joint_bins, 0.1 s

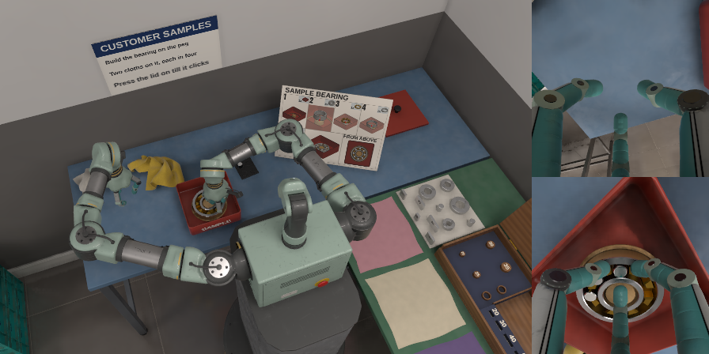R joints 92 -7 -101 90 -117 95 138, 403 132 50, 1 0 -100, -35 94 -1, 28, tips 0 -22 147, 19 11 147, -19 11 146. L joints 110 64 -105 91 -119 114 -94, 485 438 165, 0 0 -100, 12 -99 0, 45, tips 0 30 147, 27 -15 146, -26 -15 147. Torso joints 306. Base. Camera -448 269 1560, 50 -19 -84, -35 -94 1

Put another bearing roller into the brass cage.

130 128 129 128 129 129 127 53 128 128 128 128 128 128 128 128 128 128 128 128 128 128 128 128 79 128 128 128 128 128 128 128 128 128 128 128 128 128
